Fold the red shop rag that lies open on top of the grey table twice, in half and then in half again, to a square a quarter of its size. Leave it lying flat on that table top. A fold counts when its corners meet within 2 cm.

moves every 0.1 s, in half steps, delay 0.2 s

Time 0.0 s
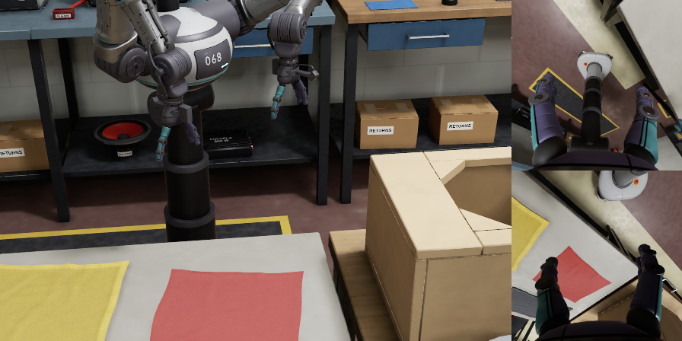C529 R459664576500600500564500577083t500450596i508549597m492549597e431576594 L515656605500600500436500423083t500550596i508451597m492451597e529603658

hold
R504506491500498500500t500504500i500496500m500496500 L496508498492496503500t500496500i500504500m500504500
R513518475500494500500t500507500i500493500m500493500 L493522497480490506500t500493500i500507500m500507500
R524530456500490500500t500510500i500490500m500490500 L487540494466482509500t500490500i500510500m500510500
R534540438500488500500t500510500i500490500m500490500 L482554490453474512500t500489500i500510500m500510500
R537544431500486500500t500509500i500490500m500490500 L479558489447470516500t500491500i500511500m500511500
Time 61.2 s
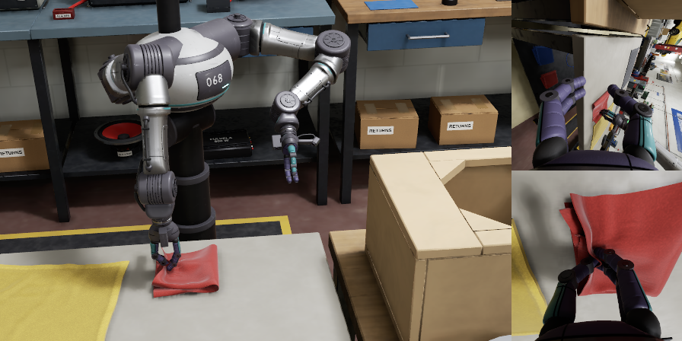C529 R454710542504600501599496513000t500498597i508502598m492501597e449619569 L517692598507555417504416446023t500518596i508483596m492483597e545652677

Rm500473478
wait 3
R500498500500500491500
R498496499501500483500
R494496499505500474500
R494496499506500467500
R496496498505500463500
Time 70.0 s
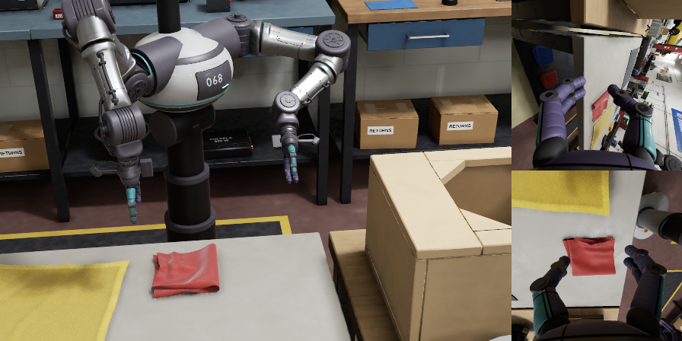C529 R440679544500600500487500599060t500464596i508535597m492535597e423598580 L517692598507555417504416446023t500518596i508483596m492483597e545652677

hold
hold
hold
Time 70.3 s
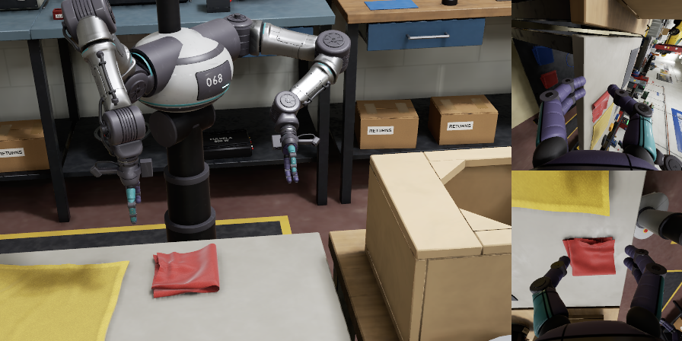C529 R440679544500600500487500599060t500464596i508535597m492535597e423598580 L517692598507555417504416446023t500518596i508483596m492483597e545652677

done
